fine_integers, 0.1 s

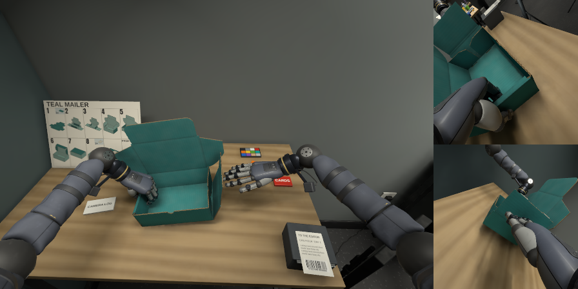R 556 -106 963, 0 29 -96, 0 96 29, 29, tips 56 104 75, 26 141 100, 4 154 101, -18 145 97, -39 123 85. L 549 277 895, 0 5 -100, 5 100 5, 3, tips 16 -40 122, 16 -58 124, 3 -58 123, -12 -56 120, -28 -57 109. Base. Camera 133 2 1523, 77 2 -64, 3 -100 0
55625,-10602,96284,-32,31038,4631,2909,5575,10359,7451,2639,14132,9982,432,15405,10107,-1759,14463,9709,-3948,12290,8529,54893,27747,89465,850,31375,824,295,1623,-4006,12241,1634,-5842,12366,339,-5761,12266,-1170,-5608,12005,-2782,-5726,10891,0,0,0

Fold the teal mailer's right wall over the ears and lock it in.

55884,-8682,96174,-166,31033,4769,3018,5580,10354,7453,2679,14443,9553,433,15528,9959,-1737,14429,9761,-3940,12309,8506,54894,27527,88648,804,31435,892,0,2061,-7587,10054,1946,-3851,11514,414,-5031,12009,-1145,-5372,11917,-2787,-5731,10890,-9,4,2
